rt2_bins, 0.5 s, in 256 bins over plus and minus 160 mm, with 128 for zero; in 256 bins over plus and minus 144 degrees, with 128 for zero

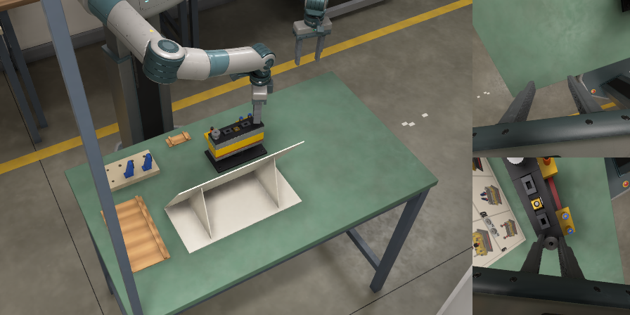R 563 56 153, 0 0 -100, -76 65 0, 29. L 490 374 187, 0 0 -100, -41 -91 0, 68. Base. Camera 1497 -879 1506, -48 43 -77, 65 76 2

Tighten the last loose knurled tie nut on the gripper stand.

0 128 128 128 128 128 74 214 128 128 128 128 128 128 120 128 128 128
